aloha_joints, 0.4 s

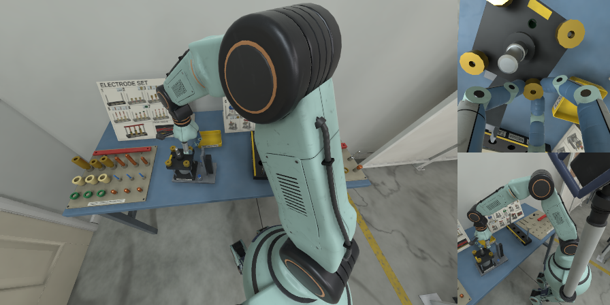R joints -19 22 98 -3 54 49, 461 164 1008, 0 0 -100, 89 -46 -1, 17, tips 0 -19 146, 19 7 146, -5 9 144. Torso joints 280. Base. Head -24 54. Camera 38 179 1521, 53 -24 -81, -41 -91 0
[-0.340, 0.378, 1.708, -0.051, 0.934, 0.850, 0.12, 0.000, -0.019, 0.146, 0.019, 0.007, 0.146, -0.005, 0.009, 0.144, 0.280, 0.000, 0.000, 0.000, -0.419, 0.948]

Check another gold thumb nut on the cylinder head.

[-0.344, 0.380, 1.706, -0.051, 0.935, 0.959, 0.02, 0.001, 0.005, 0.133, -0.012, -0.007, 0.126, 0.011, -0.012, 0.127, 0.280, 0.000, 0.000, 0.000, -0.419, 0.948]
